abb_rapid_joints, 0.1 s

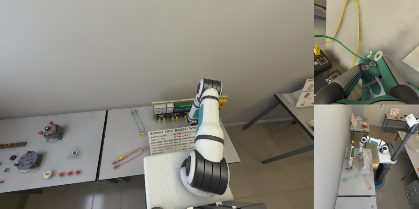R joints 22 79 97 -114 31 30, 470 -294 822, 7 -54 -84, 50 75 -44, 18, tips 0 32 86, 6 -5 143, -5 -10 125, -6 4 143, 18 6 101. Torso joints 937. Base. Camera 16 175 1875, 59 -9 -80, -14 -99 0
MoveAbsJ [22.2,78.8,97.1,-114.1,30.9,29.5], vmax, fine, tool0;
g_MoveTo 18.1;
Set_thumb [0.0,32.5,86.5];
Set_index [5.8,-5.4,142.7];
Set_middle [-4.8,-10.2,124.9];
Set_ring [-6.4,3.9,142.5];
Set_little [18.3,6.1,101.4];
Set_torso [937.1];
Set_base [0.0,0.0,0.0];

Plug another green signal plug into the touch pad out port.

MoveAbsJ [22.6,78.3,97.5,-114.3,30.9,29.3], vmax, fine, tool0;
g_MoveTo 22.0;
Set_thumb [0.0,28.0,99.9];
Set_index [-6.5,2.3,133.2];
Set_middle [-12.5,-17.7,110.2];
Set_ring [3.9,-6.0,133.1];
Set_little [20.5,7.2,90.5];
Set_base [0.2,0.0,0.0];
